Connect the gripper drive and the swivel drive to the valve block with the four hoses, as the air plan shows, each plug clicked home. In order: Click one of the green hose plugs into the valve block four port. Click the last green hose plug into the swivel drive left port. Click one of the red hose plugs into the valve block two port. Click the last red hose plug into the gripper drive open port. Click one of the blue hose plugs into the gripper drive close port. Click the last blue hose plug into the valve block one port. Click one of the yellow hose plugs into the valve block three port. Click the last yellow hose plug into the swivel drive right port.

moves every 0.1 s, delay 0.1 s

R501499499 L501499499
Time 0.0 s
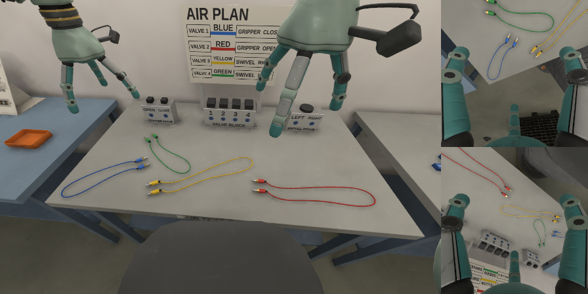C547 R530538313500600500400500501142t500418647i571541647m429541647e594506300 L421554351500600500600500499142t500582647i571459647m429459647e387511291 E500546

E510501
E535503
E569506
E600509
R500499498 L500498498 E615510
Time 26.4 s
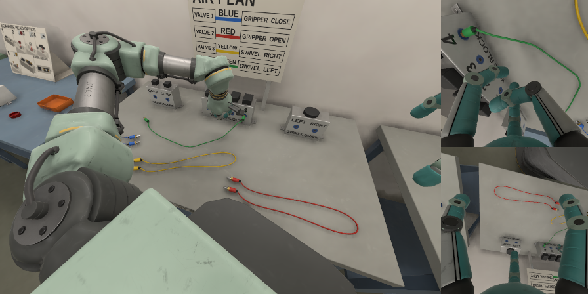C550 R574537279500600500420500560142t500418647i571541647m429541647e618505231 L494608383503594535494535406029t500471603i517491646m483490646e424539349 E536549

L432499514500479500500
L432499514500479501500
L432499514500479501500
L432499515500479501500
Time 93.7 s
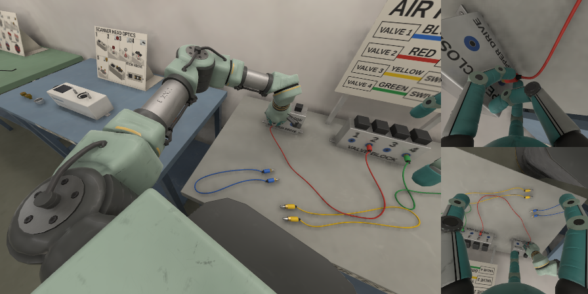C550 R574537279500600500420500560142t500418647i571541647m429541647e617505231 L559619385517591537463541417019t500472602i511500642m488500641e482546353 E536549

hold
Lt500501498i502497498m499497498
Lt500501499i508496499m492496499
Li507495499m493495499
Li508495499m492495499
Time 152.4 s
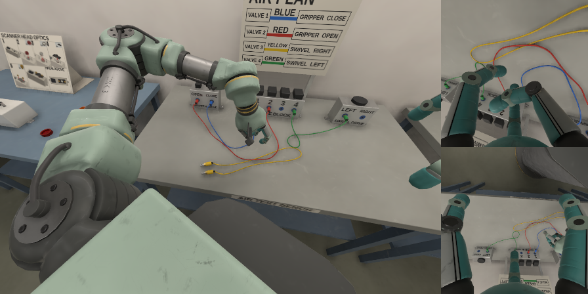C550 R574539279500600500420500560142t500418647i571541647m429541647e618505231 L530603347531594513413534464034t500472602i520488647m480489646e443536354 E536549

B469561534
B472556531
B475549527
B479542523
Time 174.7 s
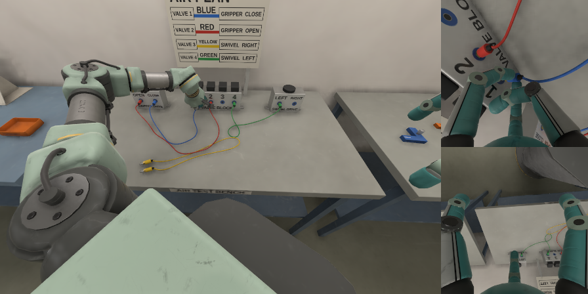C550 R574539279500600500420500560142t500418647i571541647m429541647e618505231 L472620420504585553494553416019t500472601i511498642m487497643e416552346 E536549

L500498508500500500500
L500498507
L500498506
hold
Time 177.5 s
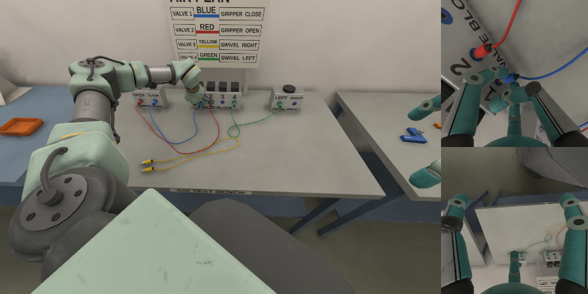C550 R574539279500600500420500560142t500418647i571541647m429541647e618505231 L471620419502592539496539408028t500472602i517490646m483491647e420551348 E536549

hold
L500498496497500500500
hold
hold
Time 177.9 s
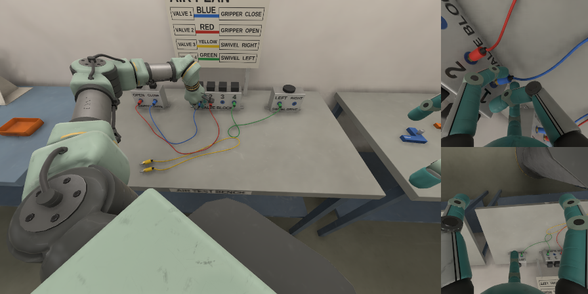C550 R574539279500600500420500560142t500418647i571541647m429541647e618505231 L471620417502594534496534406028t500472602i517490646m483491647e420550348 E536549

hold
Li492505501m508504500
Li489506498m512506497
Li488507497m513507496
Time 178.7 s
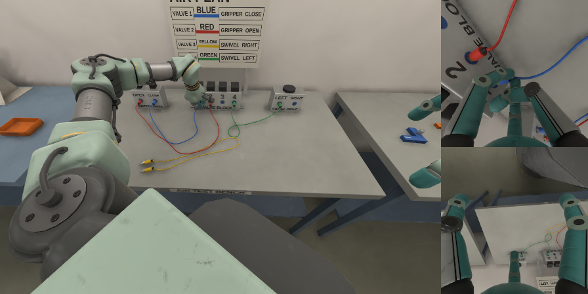C550 R574539279500600500420500560142t500418647i571541647m429541647e618505231 L471620417502594534496534406015t500472602i509497646m491497646e421550348 E536549

Lt500500498m519504488
Lm520503488
hold
hold
L500498498
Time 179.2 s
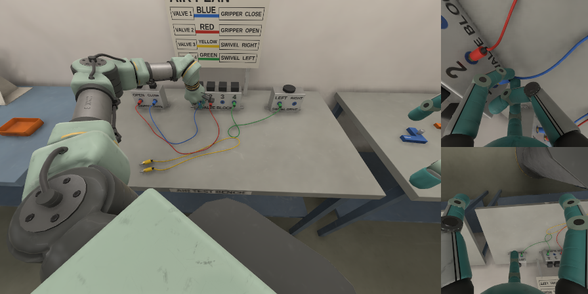C550 R574539279500600500420500560142t500418647i571541647m429541647e618505231 L471620417502594534496534406015t500472600i510497646m492497645e421550348 E536549

L499498500
L499498503
L499498506
L500498508
L500498510
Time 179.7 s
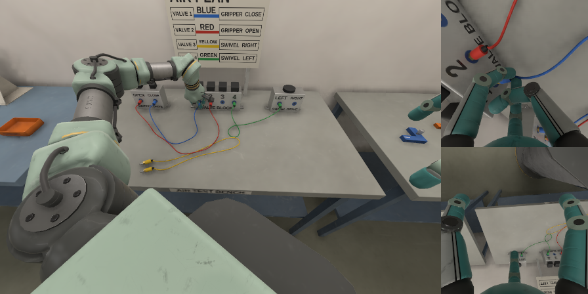C550 R574539279500600500420500560142t500418647i571541647m429541647e618505231 L471620419502594534496534406014t500472600i510501645m493501644e422550349 E536549

L500498512m509496497
L500498513m512494496
L500497514m516493495
L500498515m518494494
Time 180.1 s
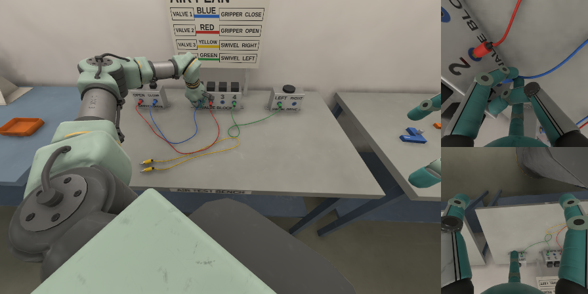C550 R574539280500600500420500560142t500418647i571541647m429541647e618506232 L471620422502594533496533406016t500472600i509505644m492505643e425551351 E536549

L500498515t500500501m518494493
L500499514t500500502m518494493
L500499510
L500499508502500500500
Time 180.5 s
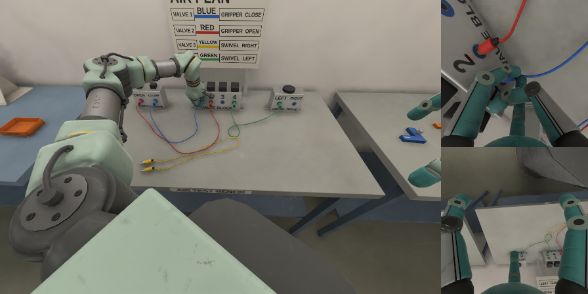C549 R574539280500600500420500560142t500418647i571541647m429541647e618506232 L471620425502595533496533406020t500472602i510510642m493510642e427551352 E536549

hold
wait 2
L500499503
L500499499
Re500500500 L499500493e494496498
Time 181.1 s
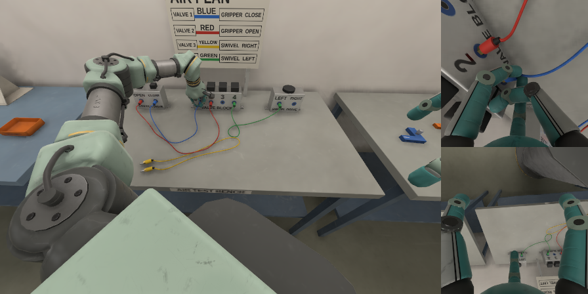C549 R574539280500600500420500560142t500418647i571541647m429541647e618506232 L471620425502594533496533406021t500472602i510510642m493510642e427551352 E536549

L499500487
L499500485
L500500485
L500500488m508492497
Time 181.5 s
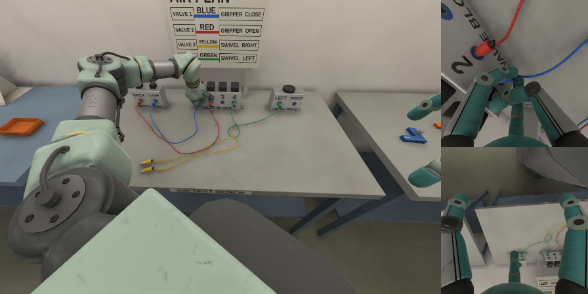C550 R574539280500600500420500560142t500418647i571541647m429541647e618505231 L471620421502594534496534406015t500472602i510502645m493502644e424550350 E536549

Lm512493494
L500499494t500500498m516496492
Lm521501488
hold
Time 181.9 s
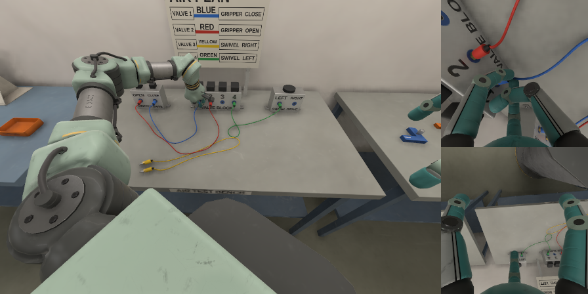C550 R574539279500600500420500560142t500418647i571541647m429541647e618505231 L471620419502594534496535406016t500472602i509496646m492493646e422549349 E536549

Lm519504489
hold
hold
Lt500500501i504497499m499498498
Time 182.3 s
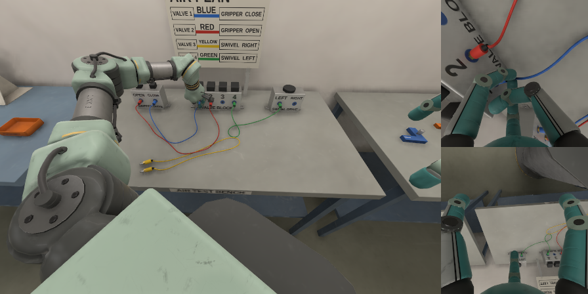C550 R574539279500600500420500560142t500418647i571541647m429541647e618505231 L471620419502594534496534406014t500472600i508500645m494492645e422549349 E536549

Lt500500502i508495499m492495499
hold
Li508495499m491496499
Lt500500498i506495501m494498501
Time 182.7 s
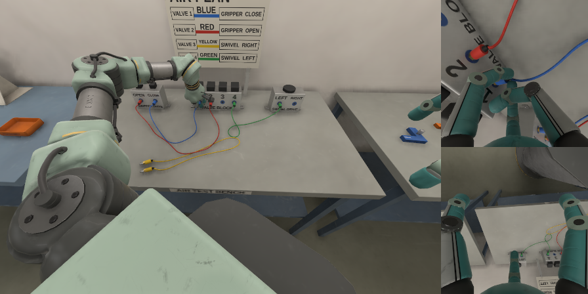C550 R574539279500600500420500560142t500418647i571541647m429541647e618505231 L471620418502594534496534406024t500472602i514496643m488488644e422549349 E536549

Li502496503m497501502
Lm499503502
hold
Lt500500501m501502501
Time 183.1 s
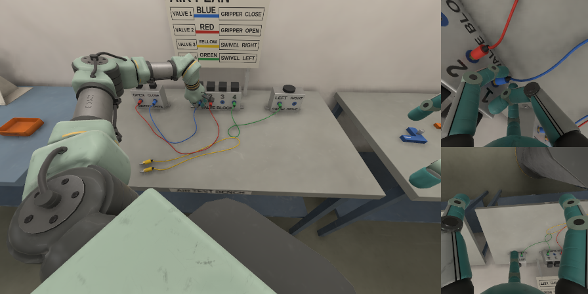C550 R574539279500600500420500560142t500418647i571541647m429541647e618505231 L471620419502594534496534406030t500472600i518491646m483489646e422549349 E536549

hold
Lt500500502
Lm500501500
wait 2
L500495497
L500491495i499499500
L500483489
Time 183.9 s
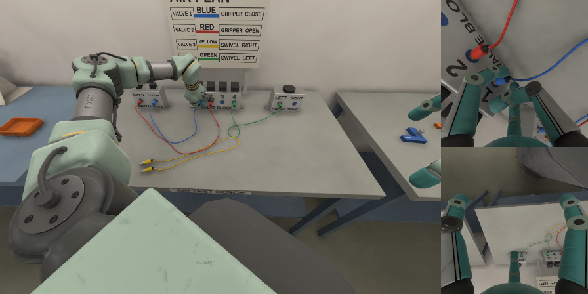C550 R574539279500600500420500560142t500418647i571541647m429541647e618505231 L471620418502594534496534406028t500472602i517491646m483490647e421549348 E536549

L499477481500499500500
L496473469500496500500
L492472459500490500500
L487477450500481500500
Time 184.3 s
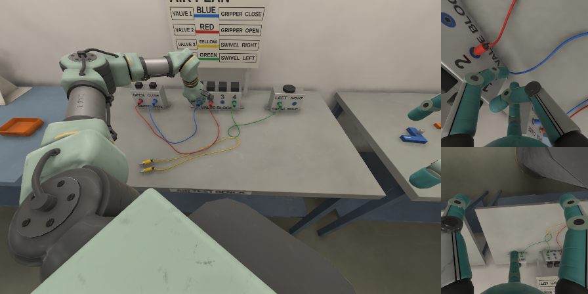C550 R574539279500600500420500560142t500418647i571541647m429541647e618505231 L470612411501594534499534406028t500472602i516490646m483490647e416546346 E536549

L482483445500471500500
L476491444500462500500
L472497444499455500500
L469500445499451500500
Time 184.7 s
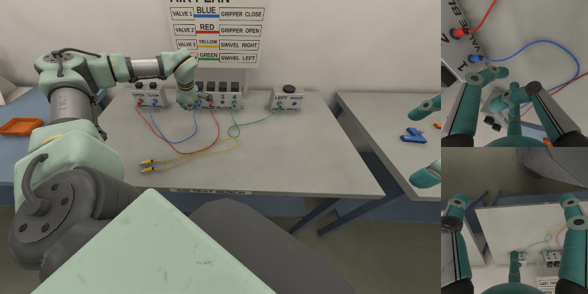C550 R574539279500600500420500560142t500418647i571541647m429541647e618505231 L463609394489594533532535412028t500472602i516490646m483491647e408545341 E536549

L467501444499449500500
L466500445500448501500
L466499446500448501500
L466499446499448501500
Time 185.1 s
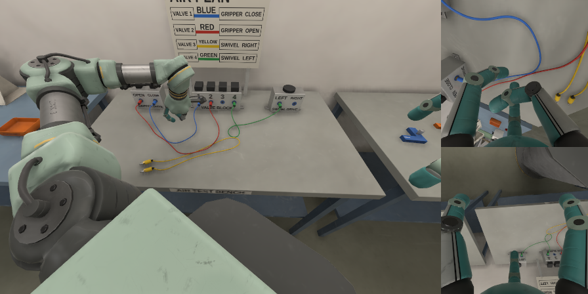C550 R574539279500600500420500560142t500418647i571541647m429541647e618505231 L452609377474594522574534442028t500472602i516490646m483491647e403547337 E536549

L465500447499448500500
L464502447499449500500
L463505448500449500500
L465510451499452501500
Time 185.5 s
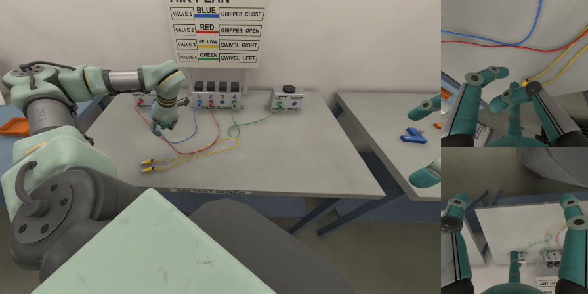C550 R574539279500600500420500560142t500418647i571541647m429541647e618505231 L441610360467594504594534490028t500472602i516490646m483491647e395550331 E536549

L468515455499456501500
L474520464499465501500
L480522472500474500500
L488520483500484500500
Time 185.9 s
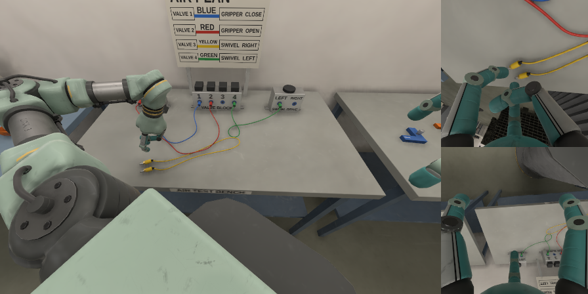C550 R574539279500600500420500560142t500418647i571541647m429541647e618505231 L432616347467594489589534530028t500472602i516490646m483491647e388553323 E536549

L494517490
L498510496
L500505498500499500500
L500500499
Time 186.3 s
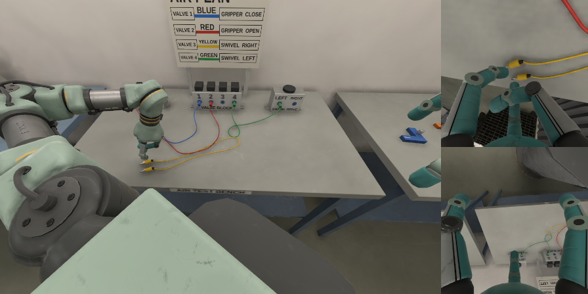C550 R574539280500600500420500560142t500418647i571541647m429541647e618505231 L430621345468594487587534536028t500472602i516490646m483491647e387553322 E536549

hold
hold
L500504499
L501509499
L501516499
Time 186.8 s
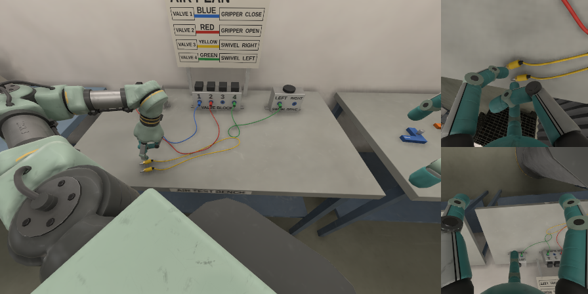C550 R574539279500600500420500560142t500418647i571541647m429541647e618505231 L430622345468594487587534536028t500472602i516490646m483491647e387553322 E536549

L501520499
L501520498
L501517498
L500513498
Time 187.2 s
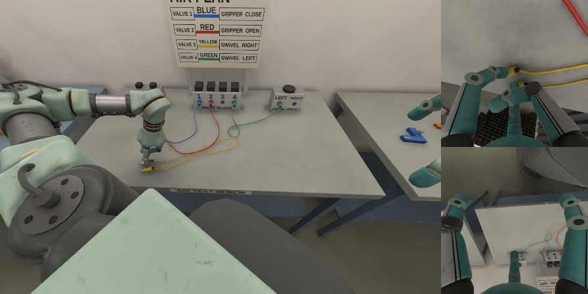C550 R574539279500600500420500560142t500418647i571541647m429541647e618505231 L430628345468594487587534536028t500472602i516490646m483491647e388554323 E536549

L500509499
L500505499
hold
hold
